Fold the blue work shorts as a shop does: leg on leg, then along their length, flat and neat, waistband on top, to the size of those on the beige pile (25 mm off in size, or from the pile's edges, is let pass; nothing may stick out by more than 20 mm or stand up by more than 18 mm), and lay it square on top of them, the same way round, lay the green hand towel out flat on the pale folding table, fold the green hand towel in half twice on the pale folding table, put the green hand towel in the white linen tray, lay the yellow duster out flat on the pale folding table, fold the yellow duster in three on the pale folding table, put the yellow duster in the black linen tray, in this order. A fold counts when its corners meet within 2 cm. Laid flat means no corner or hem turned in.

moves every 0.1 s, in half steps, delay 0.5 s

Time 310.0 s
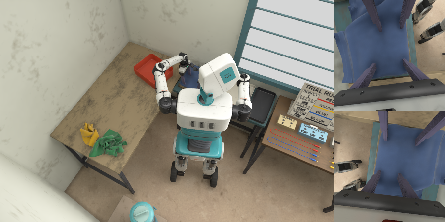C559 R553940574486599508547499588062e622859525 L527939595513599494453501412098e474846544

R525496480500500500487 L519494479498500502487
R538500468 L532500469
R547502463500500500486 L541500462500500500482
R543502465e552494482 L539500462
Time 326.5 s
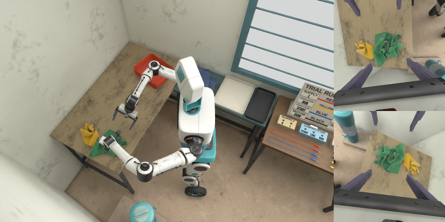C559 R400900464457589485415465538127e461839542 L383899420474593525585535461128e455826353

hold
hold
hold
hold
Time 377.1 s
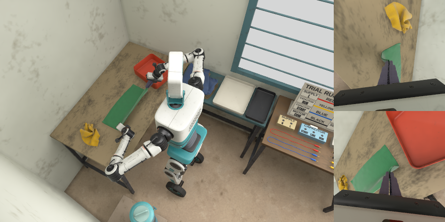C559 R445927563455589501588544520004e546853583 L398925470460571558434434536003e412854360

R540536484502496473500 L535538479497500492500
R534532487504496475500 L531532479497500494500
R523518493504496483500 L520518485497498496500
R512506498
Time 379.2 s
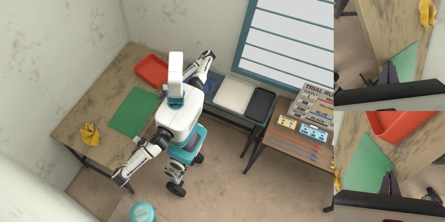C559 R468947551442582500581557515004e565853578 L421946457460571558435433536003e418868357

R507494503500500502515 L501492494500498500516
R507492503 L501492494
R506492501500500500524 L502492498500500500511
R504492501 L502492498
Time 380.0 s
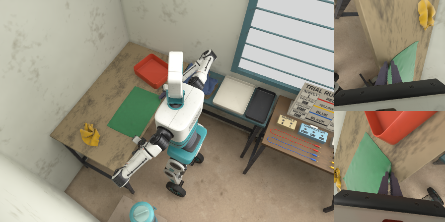C559 R469946552442581500580557515013e567851578 L422945456459570558435433535015e419867356

hold
hold
B498500500
B488500500
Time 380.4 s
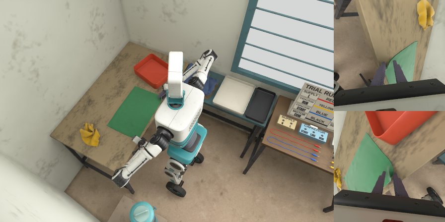C559 R469945552442582500581557515028e568851578 L422944456459570558435433536028e419867356

R500500500 L502498500 B475500500
B467500500
B471500500
B486500500
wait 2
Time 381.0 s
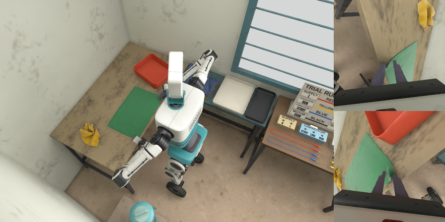C559 R471945551442582500581557515028e569851577 L423945455460571558435433536028e421867355

hold
hold
L500500500
hold
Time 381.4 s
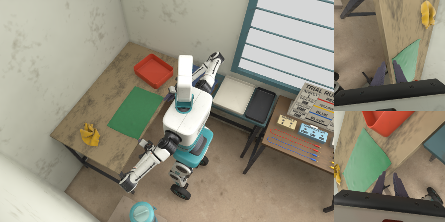C559 R481945545442581500580557515028e579851571 L434944449459570558435433535028e430867349

hold
hold
R502496502510488501504
R504494501520478501500
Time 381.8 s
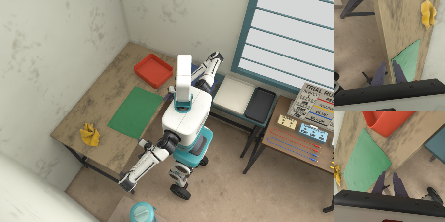C559 R480945546442582500581557515028e578851572 L433944450459570558435433535028e430867349

R504492501525474502500
R504492501523474503500
R505492503523474503505
R504492501525474502500
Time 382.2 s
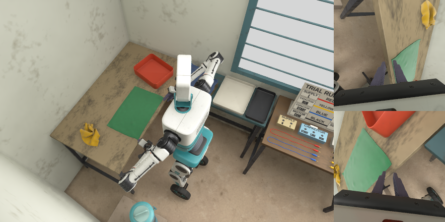C559 R480945546442582500580557516028e579851571 L433944450459570558435433535028e430867350

R504494501525474502500
R504496501525474502500
R504496501523474503500
R502494502523474503500
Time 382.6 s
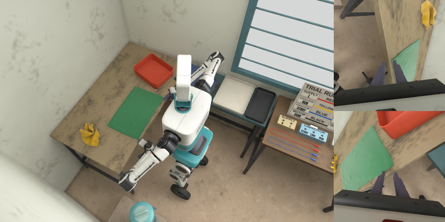C559 R481943546440580503574553541033e580849571 L433944450459570558435433535028e430867350

R502496502525474502500
R502496502525474502500
R502496502522474501500
R502498500522474501504
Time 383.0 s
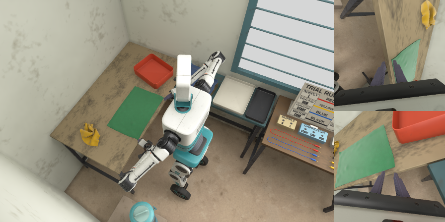C559 R482942547438578506562545564033e581848570 L433944450459570558435433535028e430867350

R502498500525474502500
R502498500525474502500
R502500500524474500500
R502502502526476500500
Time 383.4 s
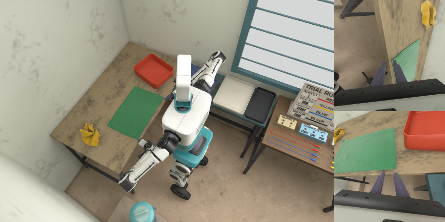C559 R482941547436576507547532582033e583847570 L433944450459570558435433535028e430867350

R502502502528476500500
R504500499528474498500
R502502500528474498500
R502502502528476500505
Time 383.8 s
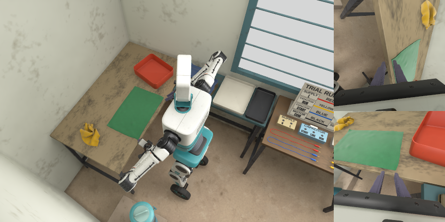C559 R482940547433574508529516594037e583847570 L433944450459570558435433535028e430867349

R502504502528476500500
R502504500528476498503
R502502500528476498500
R502502500528474498504 L500500500500500500504
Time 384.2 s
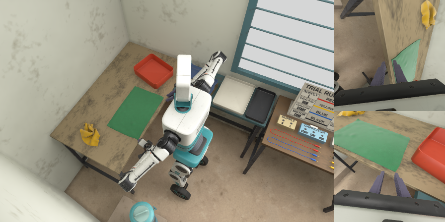C559 R483940547432573510510495599037e583847570 L433944450459570558435433535028e430867349

R502504502528474500500
R502506502528476500503
R500506500528476498500
R500506500528476498500 L500500500500500500504
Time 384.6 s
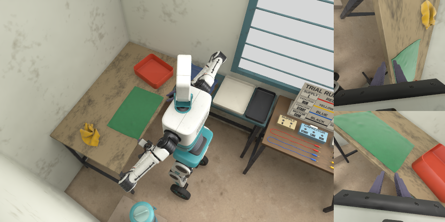C559 R483941547431571513491474596042e582848570 L433944450459570558435433535028e430867349

R500506500528476498500 L500500500500500500497
R500506500528476500507 L500500500500500500507
R500506502526476498500 L500502502497500505500
R498508502526480496507 L500504502496500511516
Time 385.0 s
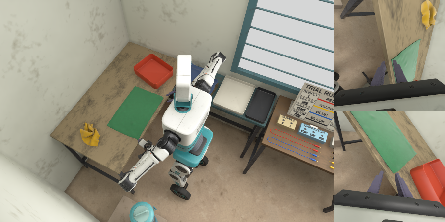C559 R484942547429569514475457587043e582849570 L433944450459570558435433535028e430867349

R497510505524482496500 L501508504496502513500
R496514503524480496506 L501510508494502513514
R495516505524480496500 L501512510494500513500
R495516507524482496507 L502514512496500513510
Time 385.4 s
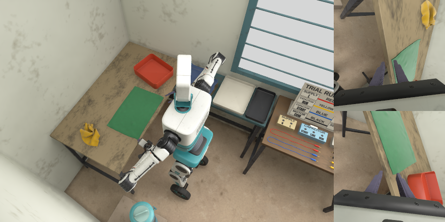C559 R484943547427566515458439567050e581851570 L433944450459570558435433536029e429868350

R493514505524482496500 L500516512496502513500
R493516505524482496506 L501516510494502513509
R491516505524480496500 L499514510494500513500
R491516505522482497500 L499514510496500511500
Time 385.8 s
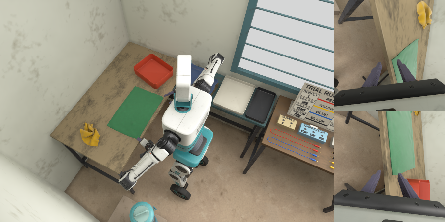C559 R483946547426566516448429547063e580854571 L433946451453569556442428539057e428874356

R489514506514490498500e482510505 L495514509497500507500
R487516506 L493516509
R481516505 L488518512
R481518505 L486518514500500500500
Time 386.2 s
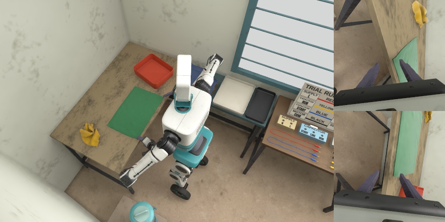C559 R482949549426564518441424526076e577857571 L433949454447566554450425542076e428880362

R479516505 L484516515
R480514503 L484514513
R486510502 L487510510
R490508501 L491508507
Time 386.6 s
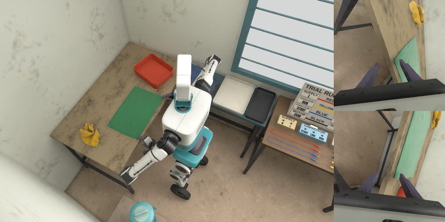C559 R479953550425564518438423515076e573860572 L432953456444564552453423544076e428883365

R498504500 L496504503
R504502497 L502502498
R509502495 L507502495
R513502494 L511502494
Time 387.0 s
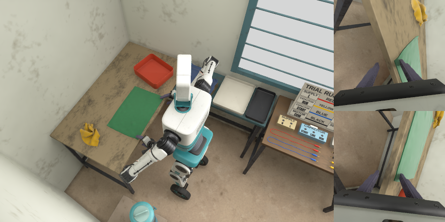C559 R474956551425564518438423516076e570863572 L429956459444564552453423544076e428883367

R517502491 L515502492e498504502
R521502489 L517502489
R526502486 L521502489
R530502485 L524502486
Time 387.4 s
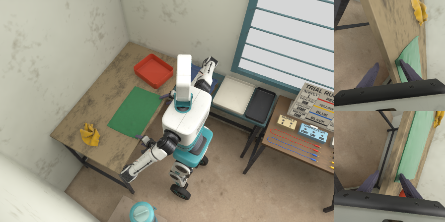C559 R474957551425564518438423516076e570864572 L428957459444564553453423543077e428884367

R534502483 L528502486
R536500483 L526502486
R523500491 L517502491
R508502497
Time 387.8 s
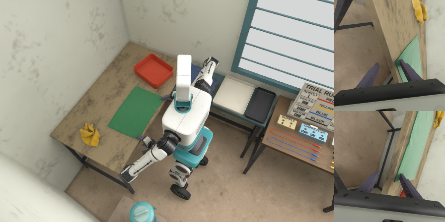C559 R478957549425564518438423516076e572863572 L431957457444564553453423543077e428885367

hold
hold
R496492501500500498484 L496494503500500500484
R490486501500500498469 L493488507500500500469
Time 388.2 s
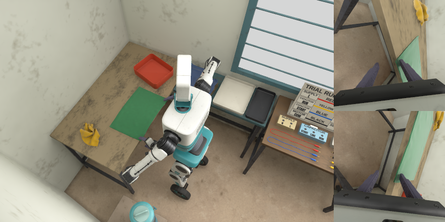C559 R485957545425564518438423516076e575862571 L437957455444564553453423543077e430886366

R486482502 L491484509
R488484502500500500460 L491482509500500500460
R490484501500500500461 L493484507500500500466
R490486503500500502473 L495488505500500500477
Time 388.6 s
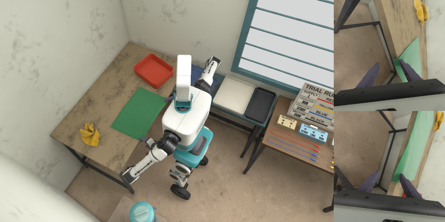C559 R485957545425564518438423516076e575862571 L437957455444564552453423543076e430886366

R490488503 L494490503
R490486501500500500490 L493486505500500500490
R492486501 L493486507
R494488501500498500495 L495488507500500500495
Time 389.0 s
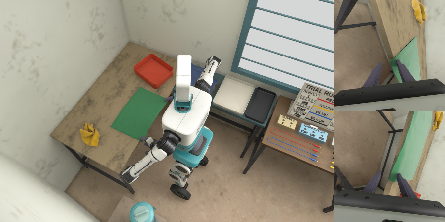C559 R483953545426564518438423516036e575860571 L435953457444564553453423543033e429885366

R494492503500500500495 L497492505500500500495
R496494503 L498494502
hold
hold
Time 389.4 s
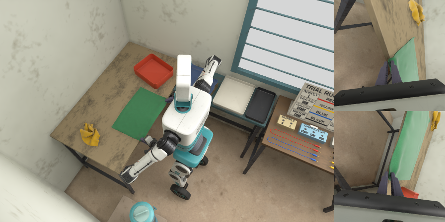C559 R481950546425564518438423516010e576859571 L434950457444564552453423543010e428884366

hold
R487480508495500491500 L485480506495500491500e481470505
R476460516491500481500 L472460512489500479500
R470452515488500475500 L468452515486500476500
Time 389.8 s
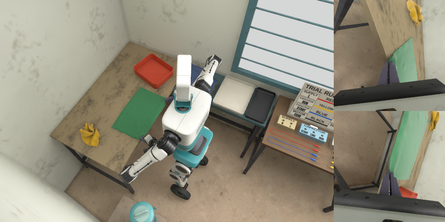C559 R480949546426564518438423516003e576858571 L433948458444564552453423544003e428883366

R472454512486500476500 L474454514486500476500
R472456514486500476500 L472456514488500475500
R470458515486500476500 L470458517488500475500
R470458513487500478500 L470458517489500477500
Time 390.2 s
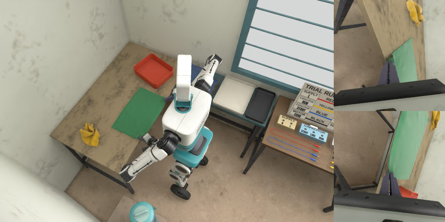C559 R477944548430570516433428518003e576855572 L430944459449570550448429546003e424877367

R472458514489500479500 L472456516489500479500
R472458514489500481500e455488513 L470456517489500481500
R470456517489500481500 L468456517489500481500
R468460517489500481500 L468460517489500481500
